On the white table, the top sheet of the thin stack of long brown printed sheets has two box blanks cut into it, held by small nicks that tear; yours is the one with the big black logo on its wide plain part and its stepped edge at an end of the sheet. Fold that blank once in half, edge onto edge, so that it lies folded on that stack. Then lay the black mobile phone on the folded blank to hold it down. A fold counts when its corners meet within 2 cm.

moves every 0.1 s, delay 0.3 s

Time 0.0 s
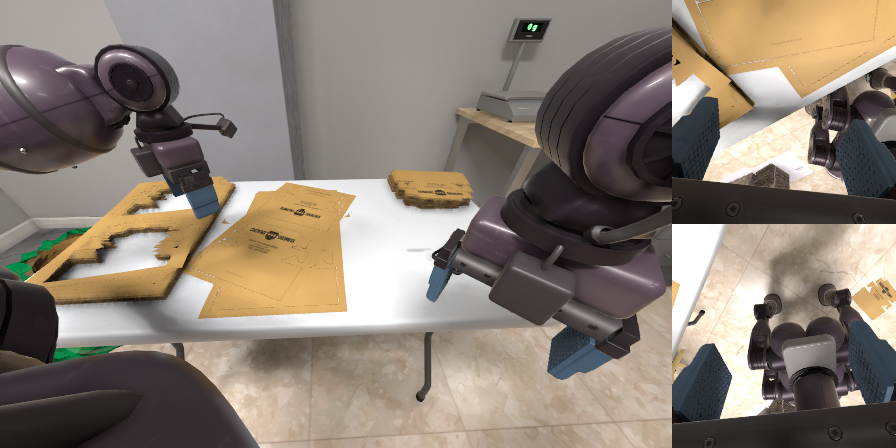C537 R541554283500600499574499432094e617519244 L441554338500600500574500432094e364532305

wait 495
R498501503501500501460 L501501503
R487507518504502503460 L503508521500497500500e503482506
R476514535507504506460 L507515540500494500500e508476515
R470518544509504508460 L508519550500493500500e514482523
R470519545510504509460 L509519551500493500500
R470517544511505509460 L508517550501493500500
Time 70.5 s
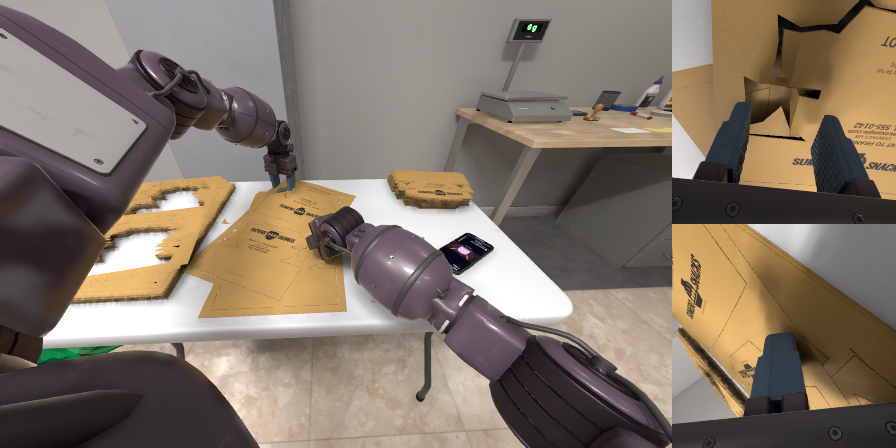C537 R491604367466573559537569437000e559571270 L458595430500600500594500465050e435516353

hold
hold
hold
hold
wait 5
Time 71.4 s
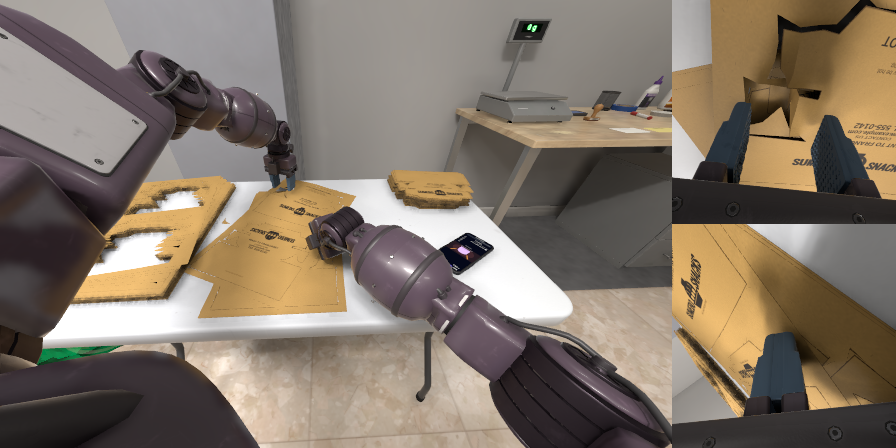C537 R491604367466573559537569437000e559571270 L458595430500600500594500465050e435516353

hold
hold
hold
hold
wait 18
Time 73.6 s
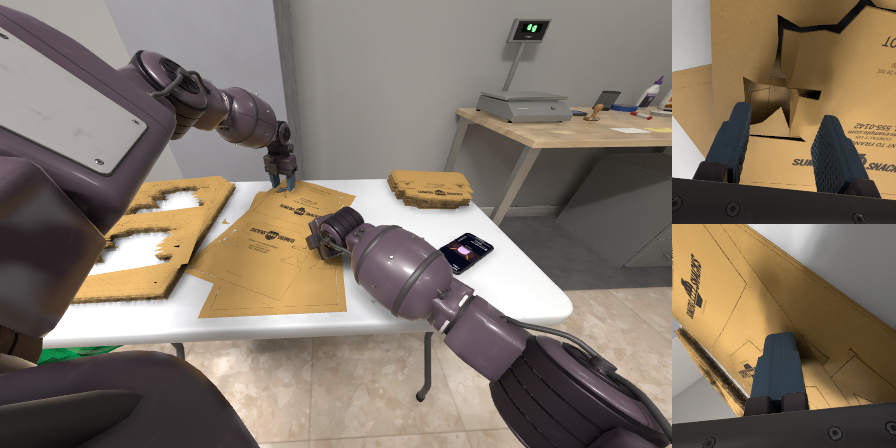C537 R491604367466573559537569437000e559571270 L458595430500600500594500465050e435516353

hold
hold
hold
hold
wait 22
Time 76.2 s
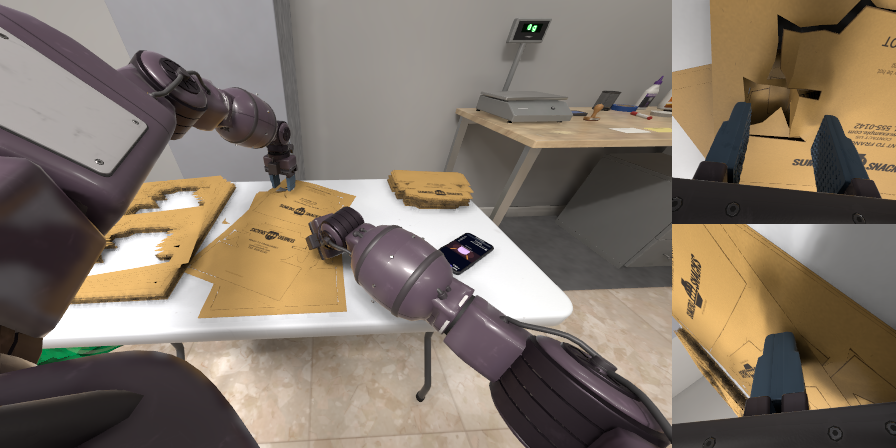C537 R491604367466573559537569437000e559571270 L458595430500600500594500465050e435516353

hold
hold
hold
hold
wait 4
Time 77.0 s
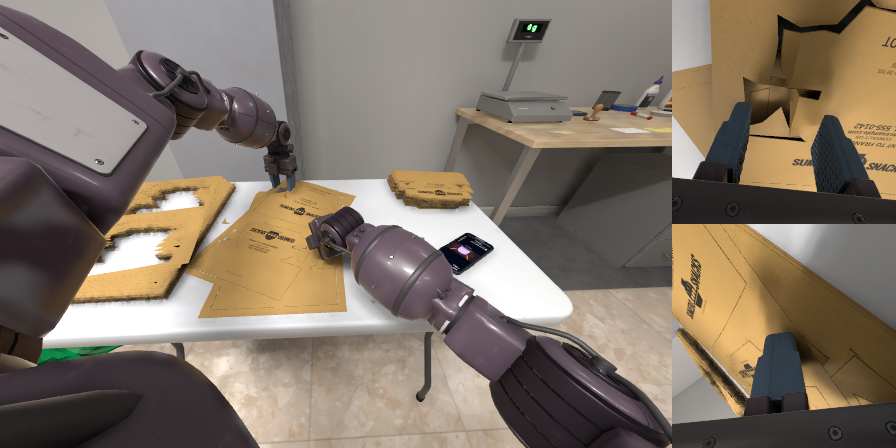C537 R491604367466573559537569437000e559571270 L458595430500600500594500465050e435516353

hold
hold
hold
hold
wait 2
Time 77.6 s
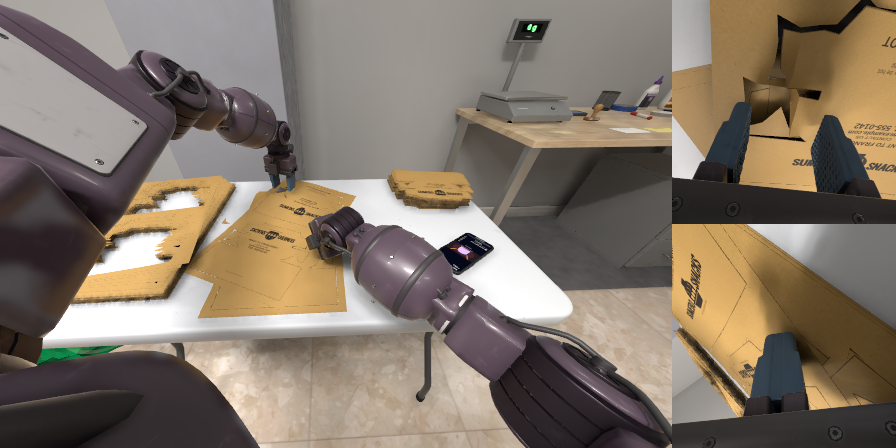C537 R491604367466573559537569437000e559571270 L458595430500600500594500465050e435516353

hold
hold
hold
hold
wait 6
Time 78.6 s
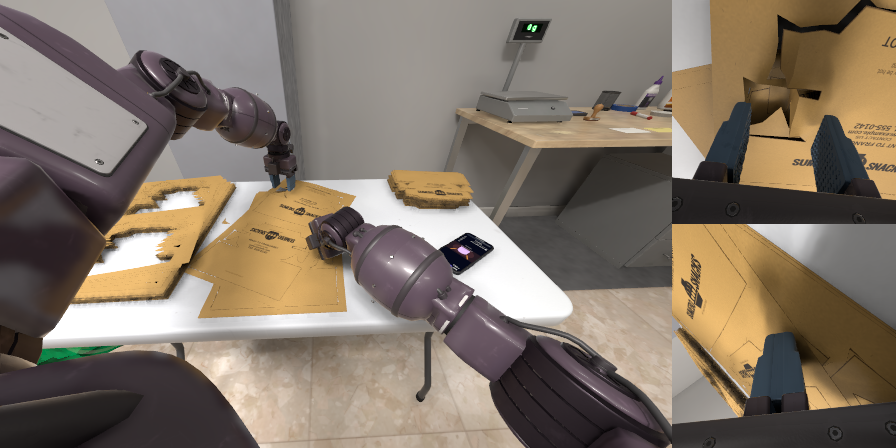C537 R491604367466573559537569437000e559571270 L458595430500600500594500465050e435516353

hold
hold
hold
hold
hold
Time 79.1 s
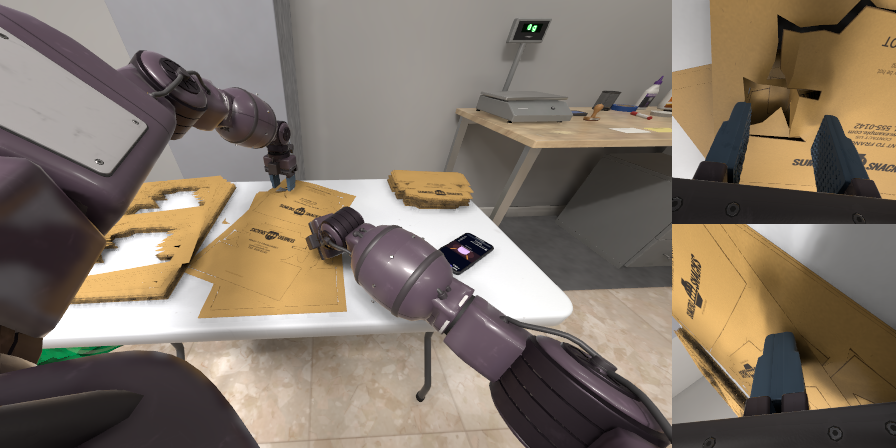C537 R491604367466573559537569437000e559571270 L458595430500600500594500465050e435516353

hold
hold
hold
hold
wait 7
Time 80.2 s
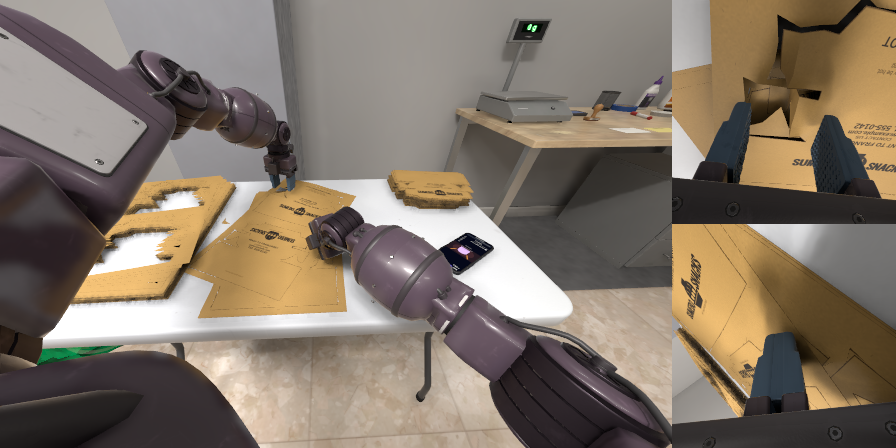C537 R491604367466573559537569437000e559571270 L458595430500600500594500465050e435516353

hold
hold
hold
hold
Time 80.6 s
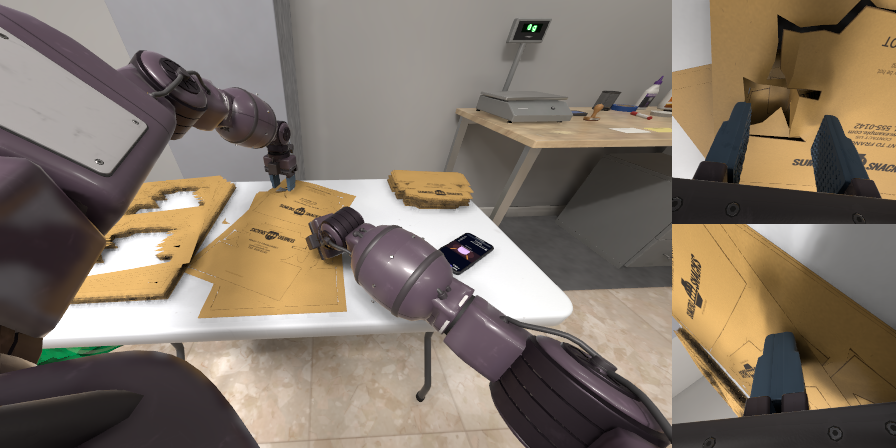C537 R491604367466573559537569437000e559571270 L458595430500600500594500465050e435516353

hold
hold
hold
hold
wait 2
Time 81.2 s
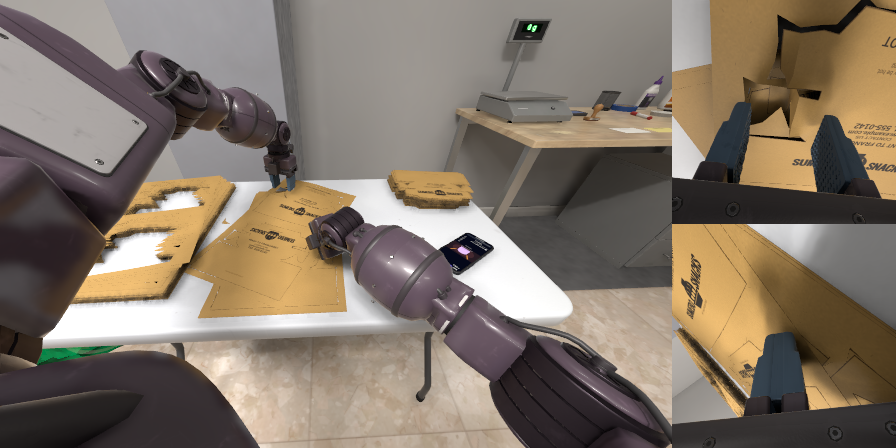C537 R491604367466573559537569437000e559571270 L458595430500600500594500465050e435516353

hold
hold
hold
hold
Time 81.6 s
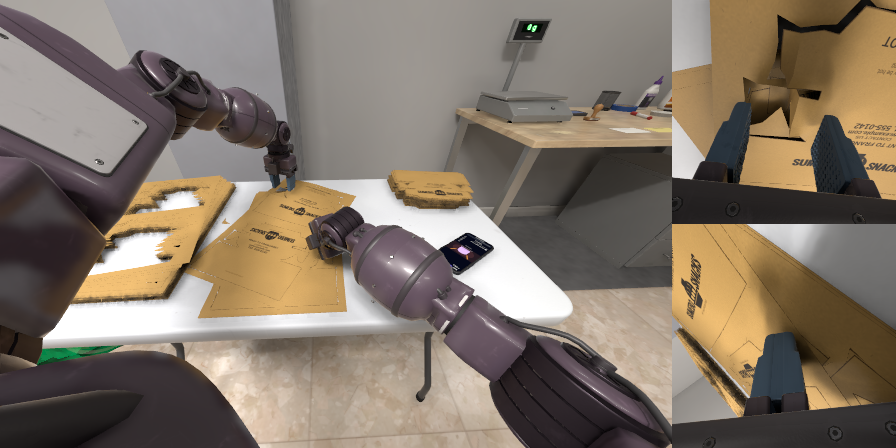C537 R491604367466573559537569437000e559571270 L458595430500600500594500465050e435516353

L504501500500500500480
L507501500
L507503500
L505506500
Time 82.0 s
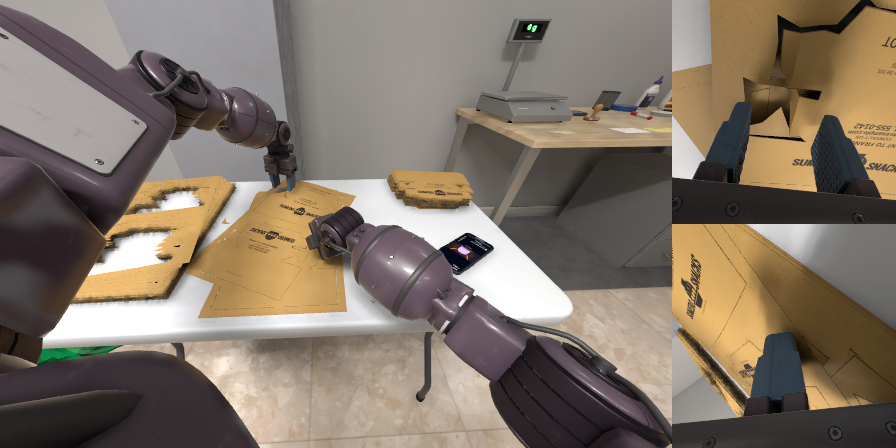C537 R491604367466573559537569437000e559571270 L458595430500600500594500465050e435516353

L503509500
L501511501
L499512501
L500512500
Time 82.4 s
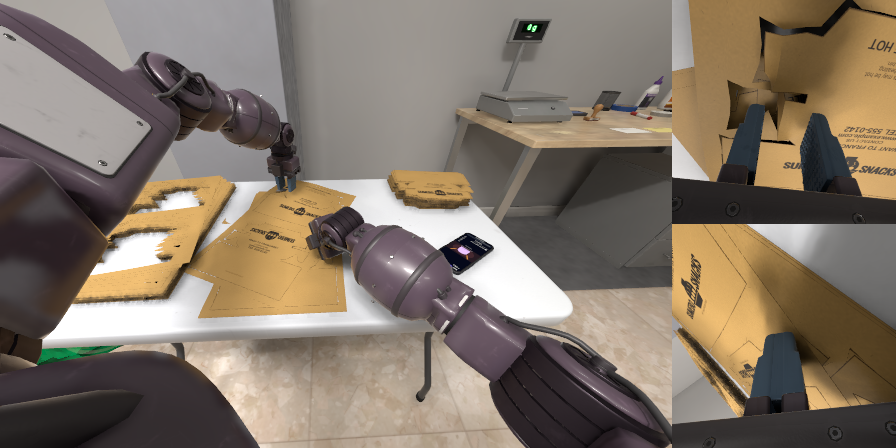C537 R491604367466573559537569437000e559571270 L461596429500600500594500465030e436516353

L501510500
L500509501
hold
hold
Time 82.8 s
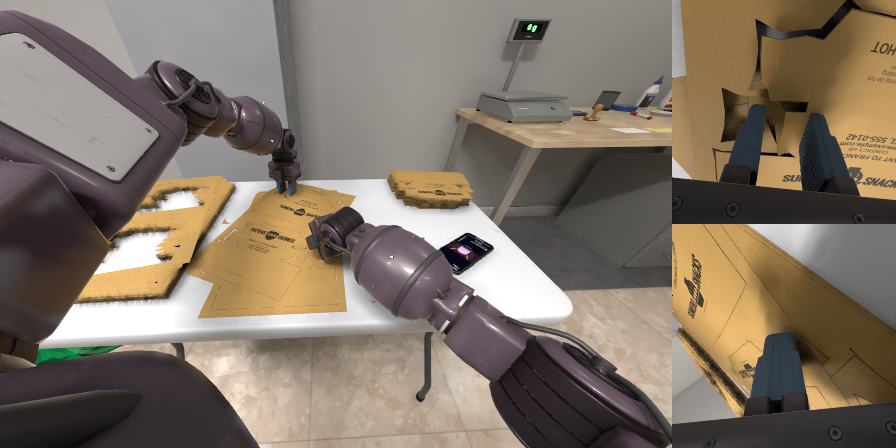C537 R491604367466573559537569437000e559571270 L461601429500600500594500465030e438519354

hold
hold
hold
L500503501
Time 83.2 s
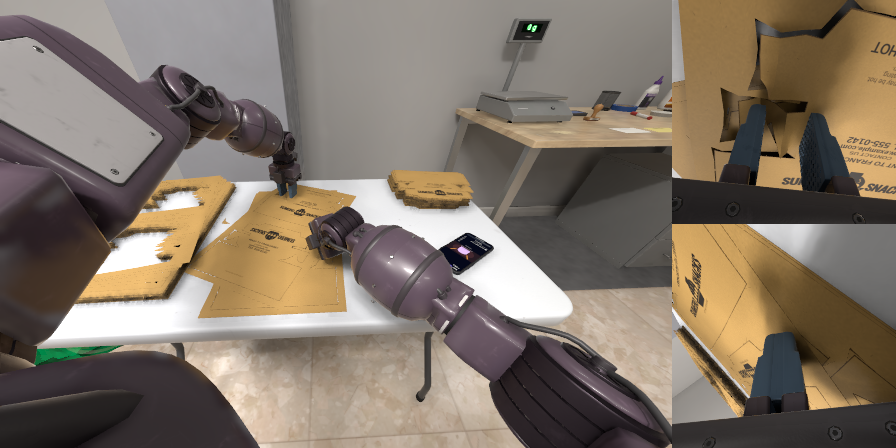C537 R491604367466573559537569437000e559571270 L461602430500600500594500465030e439520354

hold
L500502501
hold
hold
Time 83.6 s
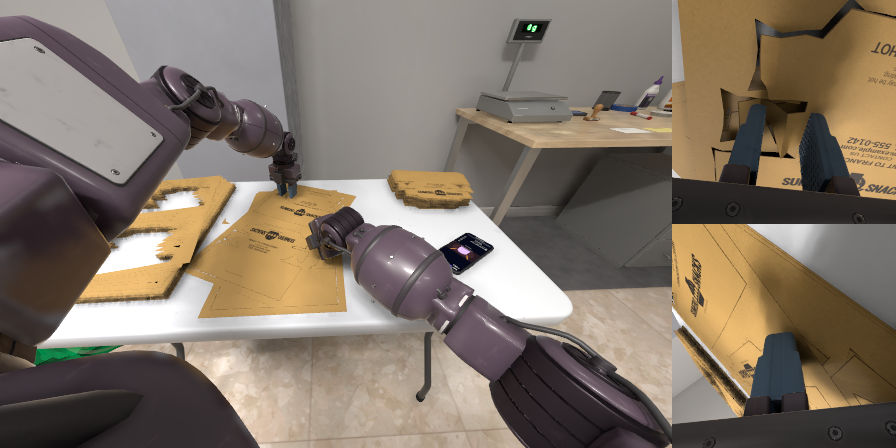C537 R491604367466573559537569437000e559571270 L461603430500600500594500465030e439520354

hold
hold
hold
hold
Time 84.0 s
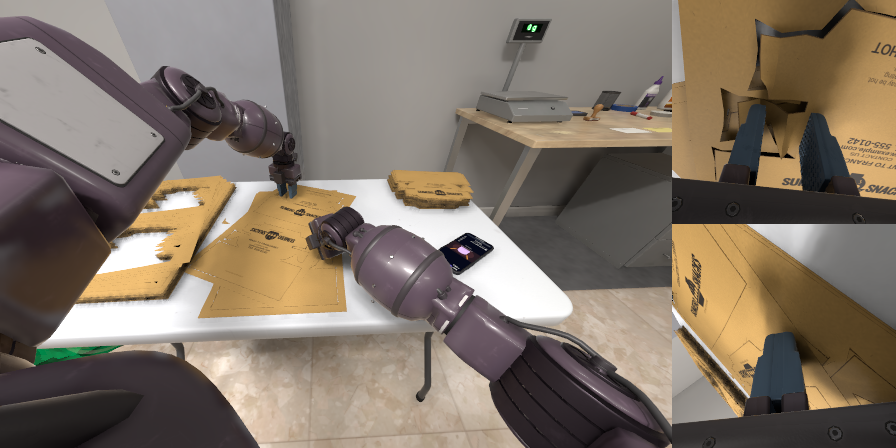C537 R491604367466573559537569437000e559571270 L461603430500600500594500465030e439520354

hold
hold
hold
hold
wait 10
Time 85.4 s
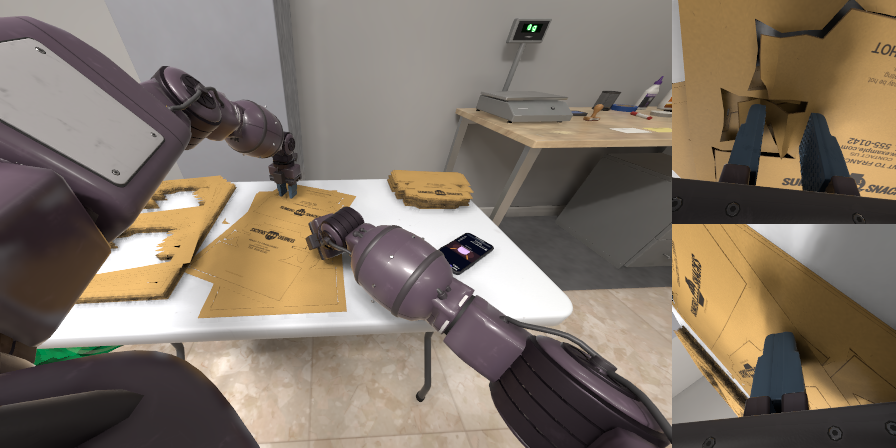C537 R491604367466573559537569437000e559571270 L461603430500600500594500465030e439520354

hold
hold
hold
hold
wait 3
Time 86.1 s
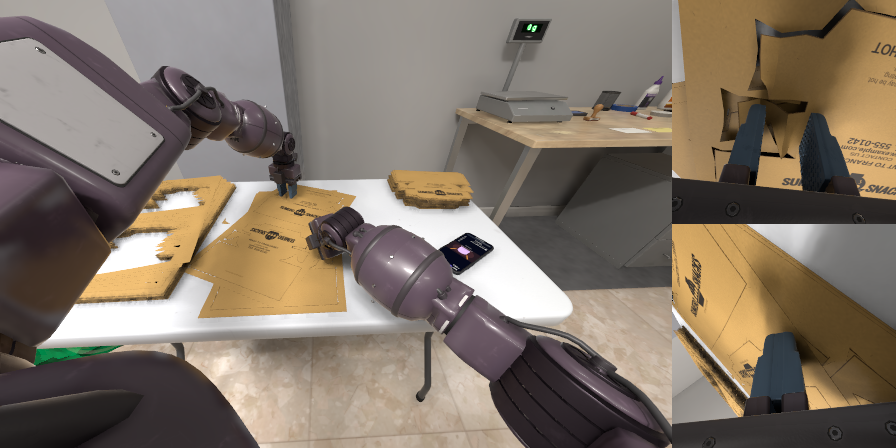C537 R491604367466573559537569437000e559571270 L461603430500600500594500465030e439520354

hold
hold
hold
hold
hold
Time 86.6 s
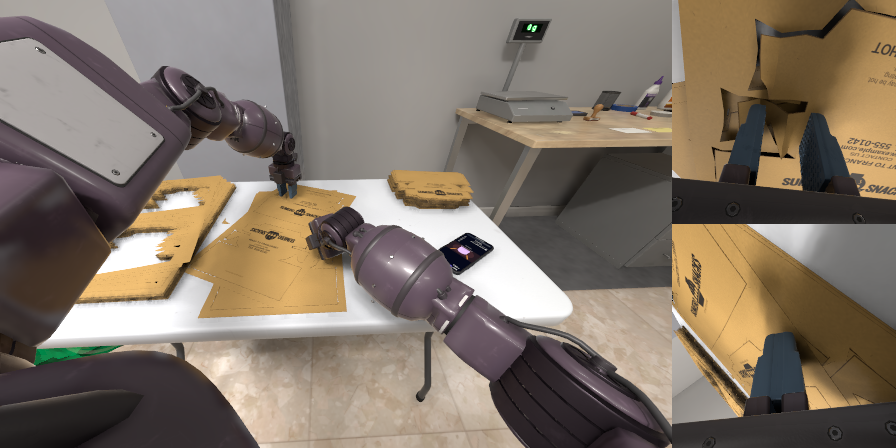C537 R491604367466573559537569437000e559571270 L461603430500600500594500465030e439520354

hold
hold
hold
hold
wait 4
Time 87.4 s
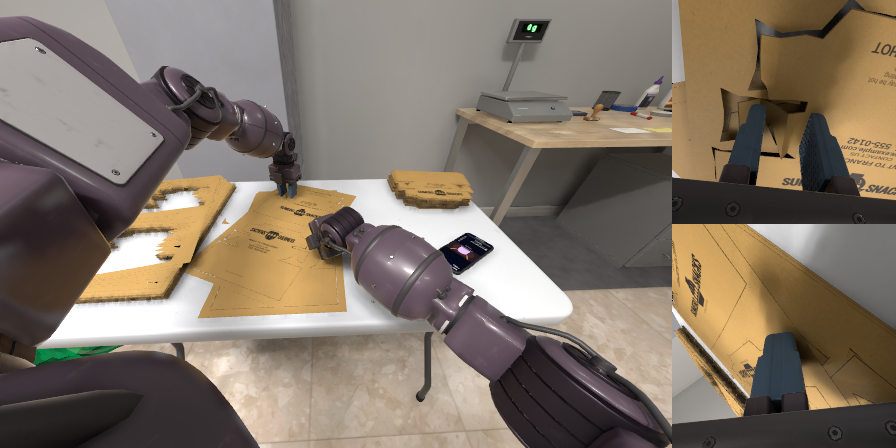C537 R491604367466573559537569437000e559571270 L461603430500600500594500465030e439520354

hold
hold
hold
hold
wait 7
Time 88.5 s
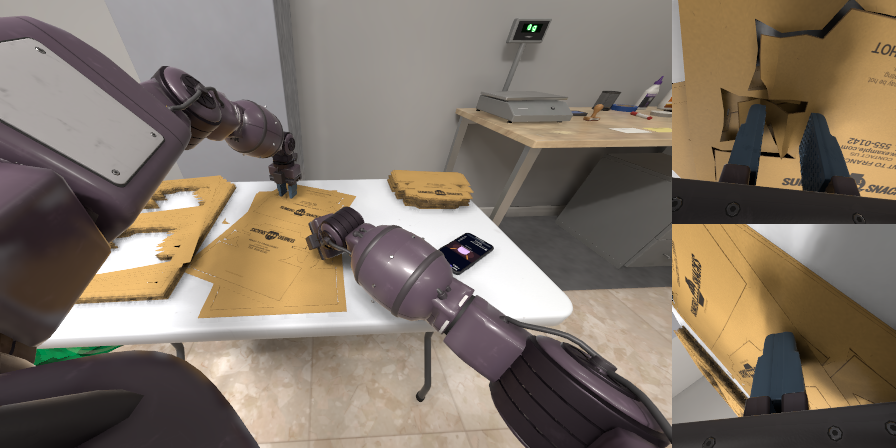C537 R491604367466573559537569437000e559571270 L461603430500600500594500465030e439520354

hold
hold
hold
L500502501500500500488
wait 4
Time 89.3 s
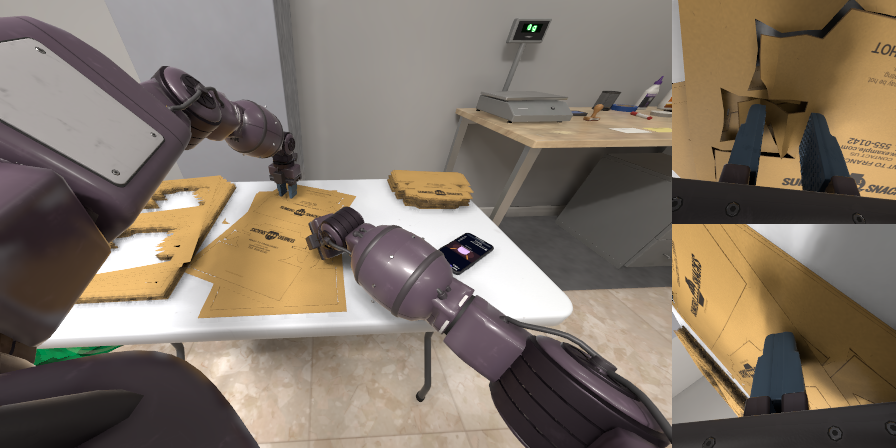C537 R491604367466573559537569437000e559571270 L461603430500600500594500465030e439520354

L500501501500500500497
hold
hold
L500502500500500500492
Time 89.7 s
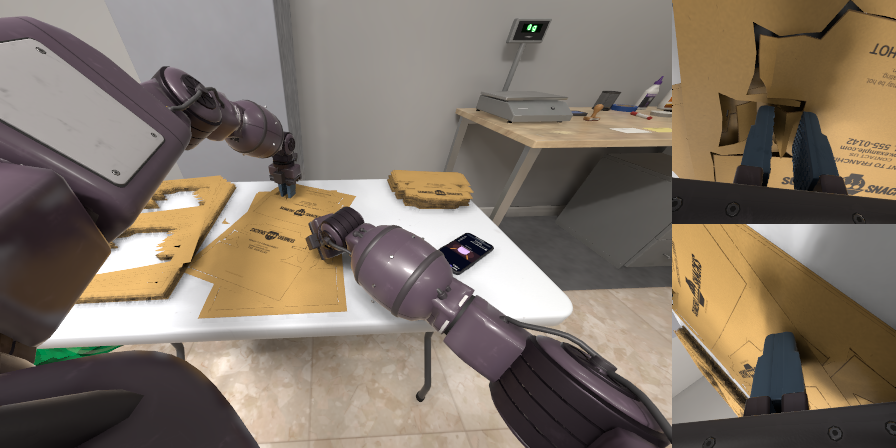C537 R491604367466573559537569437000e559571270 L461603430500600500594500465019e439520354

L500502500500500500492
L500502500499500500495
L501502501499500500495
L501502501500501500495
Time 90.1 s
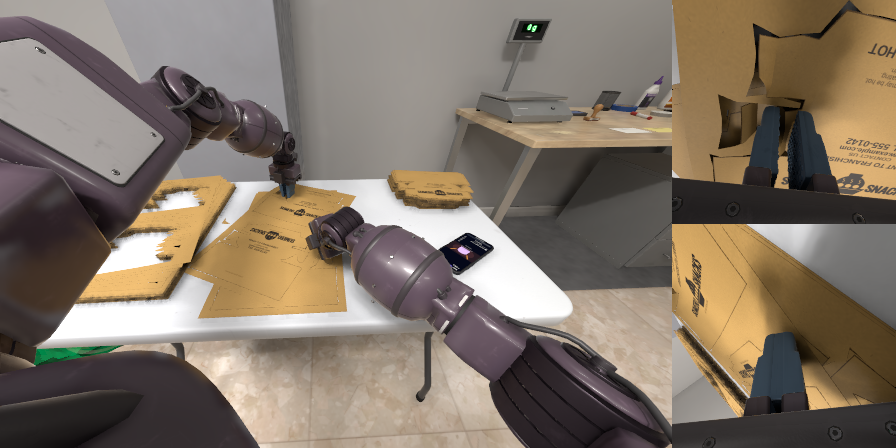C537 R491604367466573559537569437000e559571270 L461603430500600500594500465011e439520354

hold
L500501500500500500500
L499502501
hold
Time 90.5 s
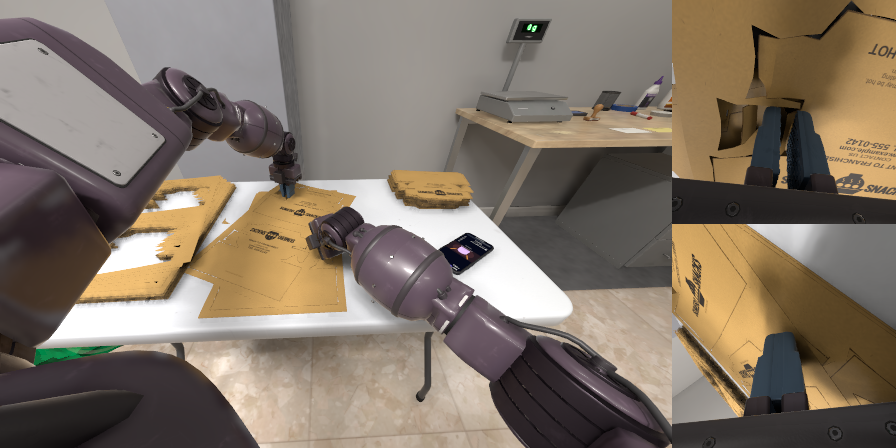C537 R491604367466573559537569437000e559571270 L461603430500600500593500464010e439521354

hold
L499501501500500500490
hold
hold
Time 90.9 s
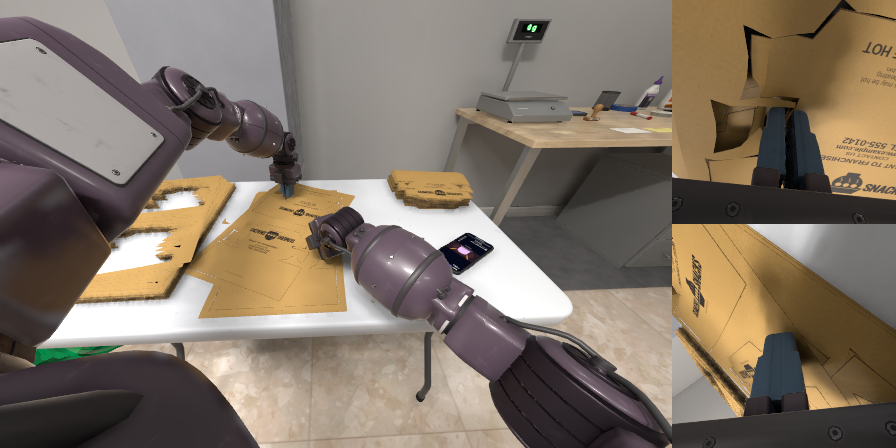C537 R491604367465573559537569437000e559571270 L461603430500600500593500464004e439520354

hold
hold
hold
hold
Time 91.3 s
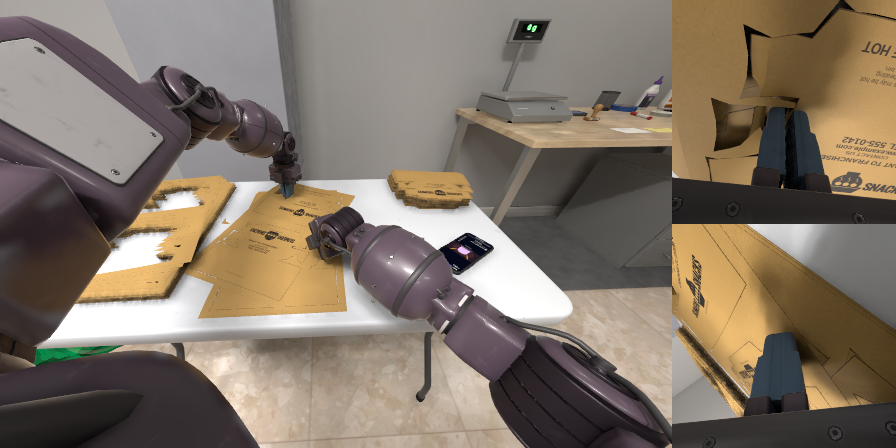C537 R491604367465573559537569437000e559571270 L461602429500600500593500464004e439520354

L500502502
hold
L500502501
hold
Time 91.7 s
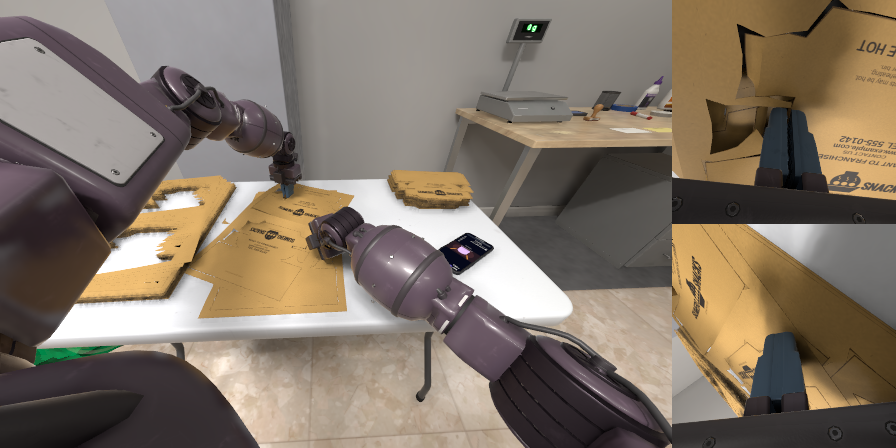C537 R491604367465573559537569437000e559571270 L461602429500600500593500464002e439520354

hold
hold
hold
hold
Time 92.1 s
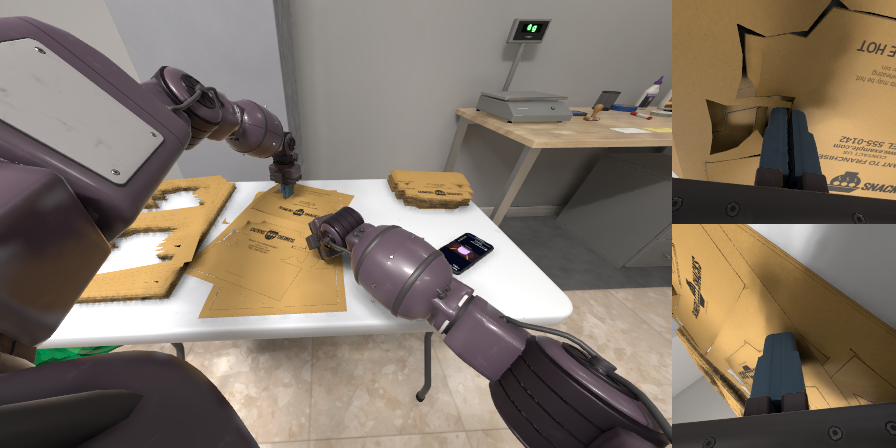C537 R491604367465573559537569437000e559571270 L461603429500600500593500464002e439520354

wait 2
L501489500
L501475498
L500467498
L501468497
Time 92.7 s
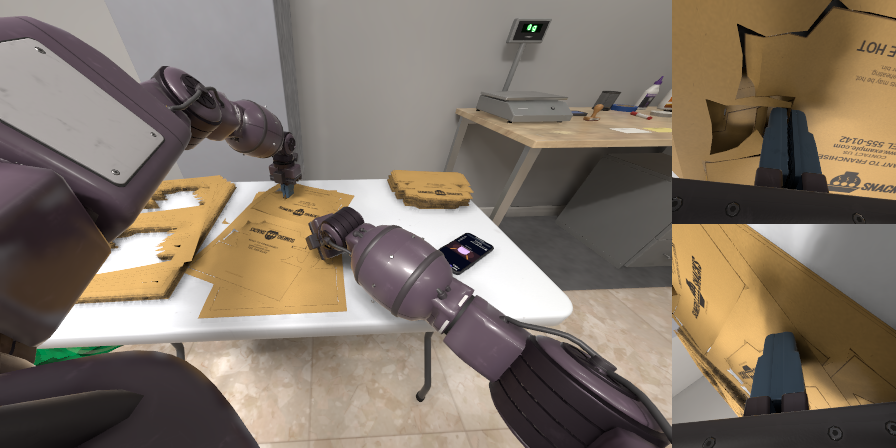C537 R491604367465573559537569437000e559571270 L461603429500600500593500464002e439520354

L501469497
L500470498
L500481499
hold
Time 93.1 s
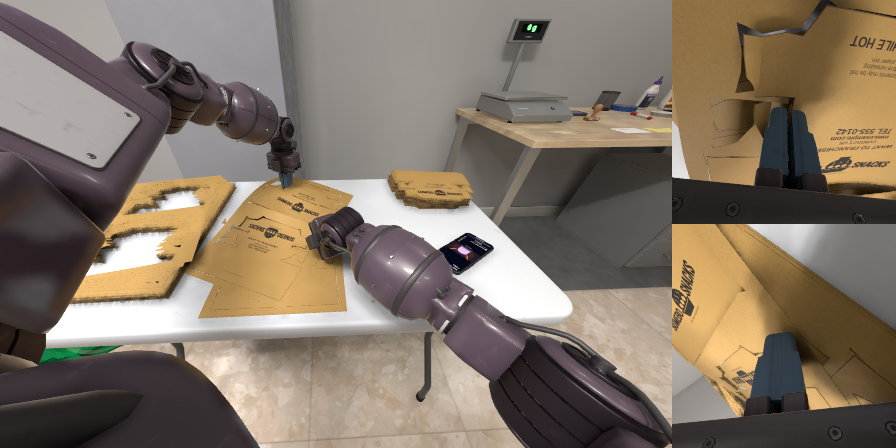C537 R491604367465573559537569437000e559571270 L462590428500600500593500464002e433512352

hold
hold
hold
hold
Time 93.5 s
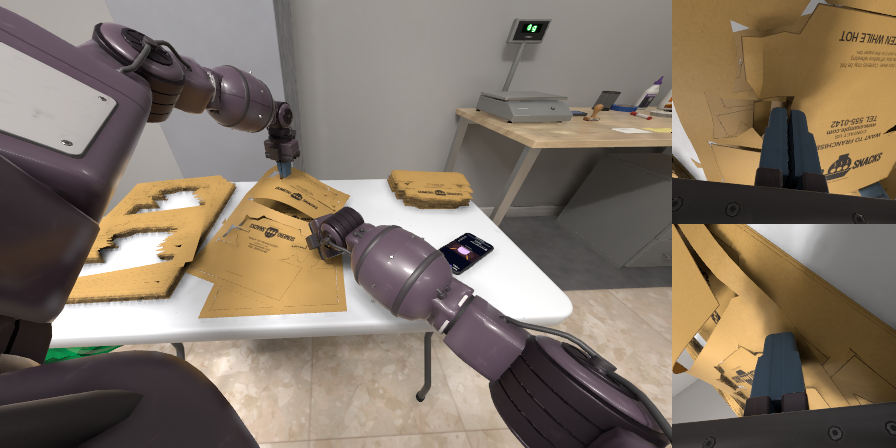C537 R491604367465573559537569437000e559571270 L462582427500600500593500464002e430509351

L501500501
hold
L501500501
hold
